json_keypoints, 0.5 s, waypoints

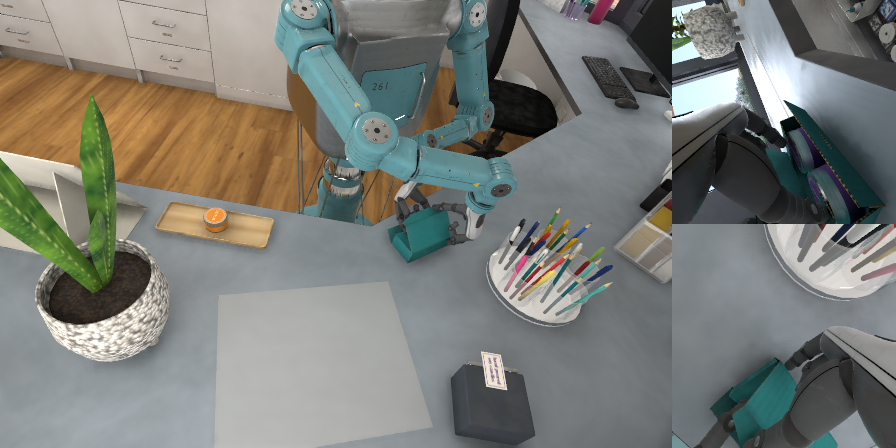R 449 19 71, -67 -19 -72, 69 19 -70, 60, tips 16 -4 124, 15 97 125, 6 43 74. L 409 -25 56, 87 5 -50, -5 100 1, 52, tips 22 -1 125, 18 -93 126, 6 -44 74. Base. Camera 851 -627 773, -54 40 -74, 48 87 12
{"right": {"points": [529.8, 40.8, 157.4, 421.5, 11.1, 99.3, 476.8, 26.0, 43.6], "thumb": [15.5, -4.5, 124.3], "index": [15.2, 97.4, 125.2], "middle": [6.2, 43.4, 74.2]}, "left": {"points": [304.7, -30.9, 115.5, 407.1, 10.6, 56.4, 410.4, -61.3, 55.5], "thumb": [22.2, -1.2, 124.7], "index": [17.7, -92.8, 126.1], "middle": [6.4, -43.6, 74.2]}, "base": [0.0, 0.0, 0.000]}

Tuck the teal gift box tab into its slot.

{"right": {"points": [507.0, 32.8, 165.2, 410.9, 6.7, 87.4, 474.5, 23.8, 43.5], "thumb": [14.8, -4.1, 124.4], "index": [14.7, 97.8, 125.6], "middle": [6.0, 44.0, 74.1]}, "left": {"points": [247.2, -13.4, 117.8, 350.7, 11.7, 51.3, 341.5, -61.8, 50.6], "thumb": [16.3, 0.5, 124.3], "index": [15.6, -93.4, 125.5], "middle": [6.4, -43.6, 74.3]}, "base": [-0.5, -0.4, 0.000]}
